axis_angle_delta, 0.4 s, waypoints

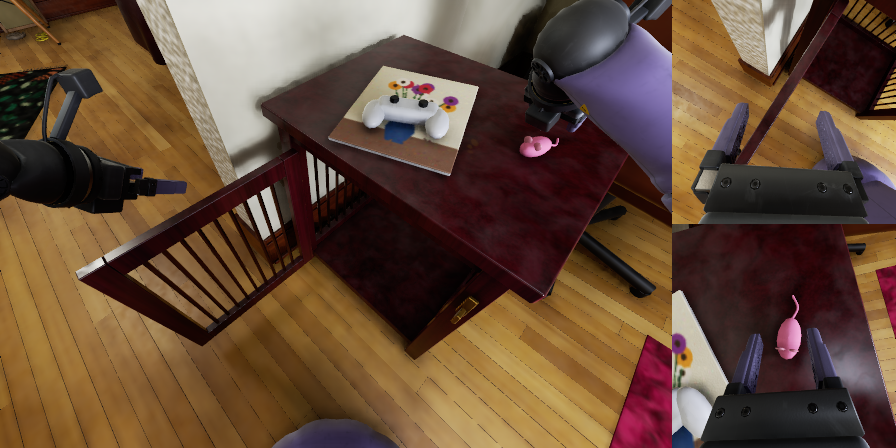R 577 -314 675, 46 -55 -70, -77 -63 0, 44. L 495 261 622, 64 -23 -73, -34 -94 0, 68. Camera 218 1 907, 58 0 -82, 0 -100 0

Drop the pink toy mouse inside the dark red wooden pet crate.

right position: 0.3 -0.5 -4.0; rotation: -0.12 -0.03 -0.99 11.7; gripper: 5.4
left position: 0.1 0.0 0.1; rotation: 0.38 -0.92 0.08 0.1; gripper: 6.8
